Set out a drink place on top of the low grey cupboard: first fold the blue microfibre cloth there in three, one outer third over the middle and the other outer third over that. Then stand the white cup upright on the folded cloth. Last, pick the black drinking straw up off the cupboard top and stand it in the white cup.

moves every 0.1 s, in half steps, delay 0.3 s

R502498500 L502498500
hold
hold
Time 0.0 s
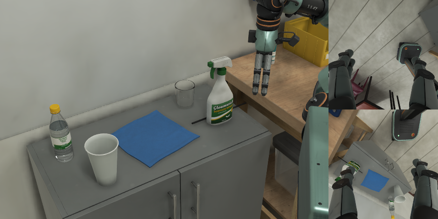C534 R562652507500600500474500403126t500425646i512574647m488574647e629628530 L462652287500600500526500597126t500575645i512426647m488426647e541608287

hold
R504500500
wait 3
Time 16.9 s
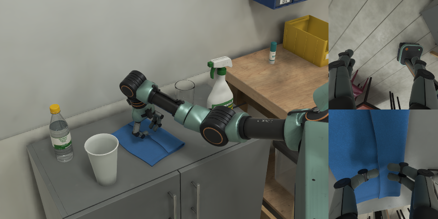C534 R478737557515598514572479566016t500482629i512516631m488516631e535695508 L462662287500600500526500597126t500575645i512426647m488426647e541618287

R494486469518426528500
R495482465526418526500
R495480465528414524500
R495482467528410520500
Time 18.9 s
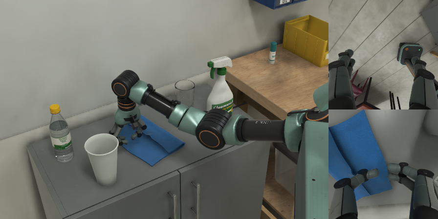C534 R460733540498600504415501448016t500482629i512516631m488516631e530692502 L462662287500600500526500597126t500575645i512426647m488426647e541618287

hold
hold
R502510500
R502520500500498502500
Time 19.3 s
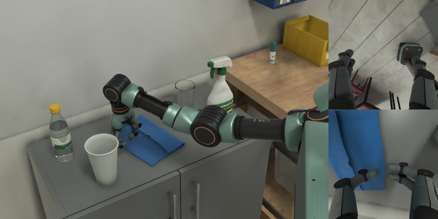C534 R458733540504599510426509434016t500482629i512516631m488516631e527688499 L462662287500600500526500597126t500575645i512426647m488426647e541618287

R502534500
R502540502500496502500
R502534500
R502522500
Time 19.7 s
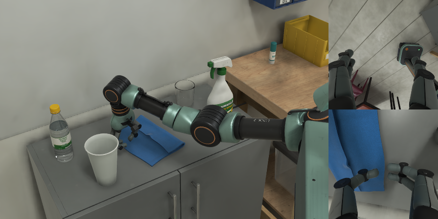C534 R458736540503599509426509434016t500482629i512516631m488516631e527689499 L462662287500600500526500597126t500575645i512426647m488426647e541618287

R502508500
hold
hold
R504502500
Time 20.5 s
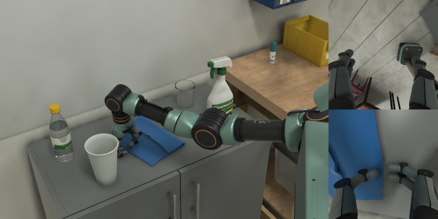C534 R458744540503600510427508432016t500482629i512516631m488516631e528691499 L462662287500600500526500597126t500575645i512426647m488426647e541618287

R504498500
Rt500501500
hold
hold
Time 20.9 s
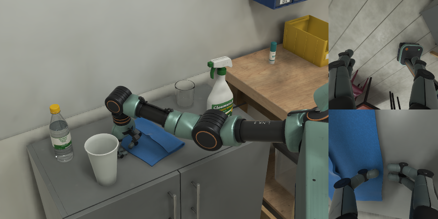C534 R458744540502599510427509432016t500483629i512515630m488516631e528692499 L462662287500600500526500597126t500575645i512426647m488426647e541618287

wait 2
R504498500500500498500t500505500i500495500m500495500
R502498498502500496500
R502498498i500495500m500495500
R502498500496500506500t500503500i500495500m500495500
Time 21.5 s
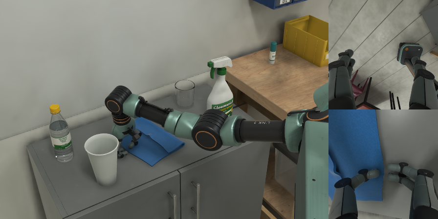C534 R458744540502599510427509432015t500483629i512516631m488516631e528691499 L462662287500600500526500597126t500575645i512426647m488426647e541618287

R504498502487500515500t500503500i500495500m500495500
R506498502480500522500t500503500i500495500m500495500
R506500502476500526500t500504500i500495500m500495500
R506502502474500528500t500504500i500495500m500495500
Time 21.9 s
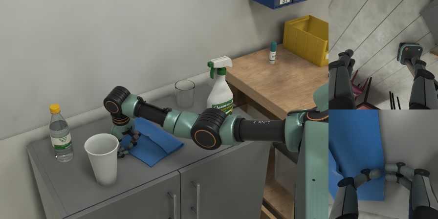C534 R458744540504599511428511432006t500488629i512511631m488511631e528691499 L462662287500600500526500597126t500575645i512426647m488426647e541618287

R504502502474500528500t500505500i500495500m500495500
R504504502476500524500t500500499i500497499m500497499
R502504500480500518500t500503498i500496498m500497498
R502506500t500506496i500494496m500495496
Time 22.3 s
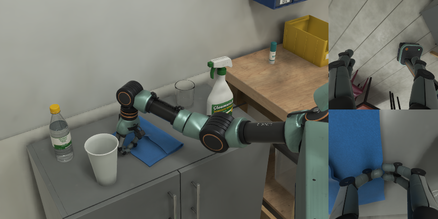C534 R458744540485599495428486432000t500491630i512506631m488505631e535699505 L463662287500600500526500597126t500575645i512426647m488426647e541618287

Rt500508496i500493496m500494496
hold
hold
hold
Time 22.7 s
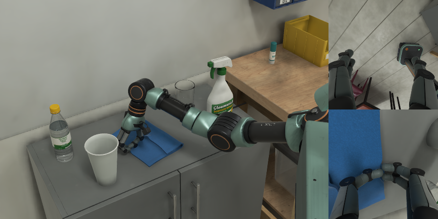C534 R458743540473595483431468435000t500492629i512505631m488504631e540702509 L463662287500600500526500597126t500575645i512426647m488426647e541618287

R509496507
R517490513498498498500
R528480524500498496500
R537468533502498496500
R545464540504500496500
R547466542504500494500
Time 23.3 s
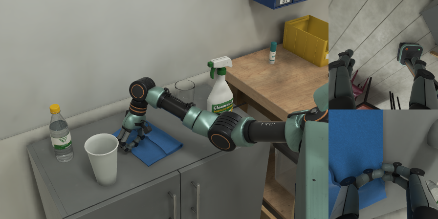C534 R459742541474595482431469435000t500493629i512505631m488503631e541702510 L462662287500600500526500597126t500575645i512426647m488426647e541618287

R548474546
R550484548
R552496546
R552504546
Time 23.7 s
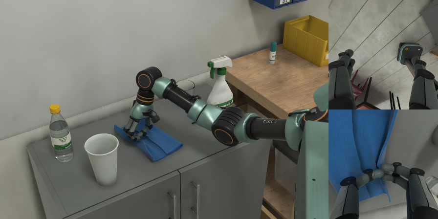C534 R467736549477596485431473434000t500493629i512505631m488503631e545700515 L463662287500600500526500597126t500575645i512426647m488426647e541618287

R547514540
R539520535
R530518527
R521512516
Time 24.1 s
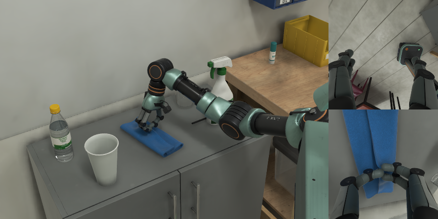C534 R478735559478596485430473433000t500493629i512505631m488503631e552700521 L462662287500600500526500597126t500575645i512426647m488426647e541618287

R511506507
hold
hold
hold
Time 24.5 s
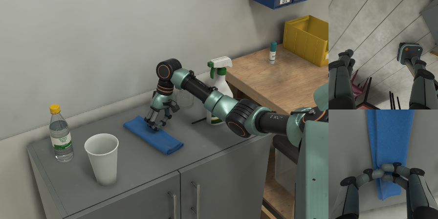C534 R484739565478596485430473433000t500493629i512505631m488503631e557701524 L462662287500600500526500597126t500575645i512426647m488426647e541618287

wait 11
Rt500506496
Rt500504497i500496497m500497498
Rt500498498i500503498m500504499
Rt500492500i500510499m500511500
Rt500491501i500511500m500512501
Rt500492501i500509501m500509501
Rt500496500
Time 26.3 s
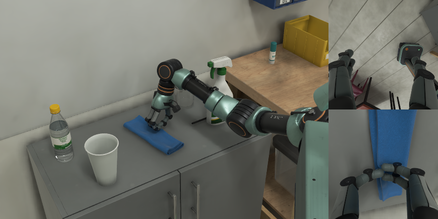C534 R484739565478596485430473433000t500492629i512505631m488504630e557701524 L462662287500600500526500597126t500575645i512426647m488426647e541618287

Rt500499500i500501500
hold
hold
R502490500t500499500i500501500m500501500
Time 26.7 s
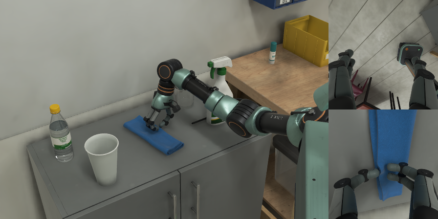C534 R484739565478596485430473433016t500483629i512516631m488516631e557701524 L462662287500600500526500597126t500575645i512426647m488426647e541618287

R504480502t500490500i500510500m500510500
R506464504t500483502i500518503m500518503
R508454505t500482508i500524514m500524514
R506456502t500474516i500521514m500521514
R506470500t500476513i500526510m500526510
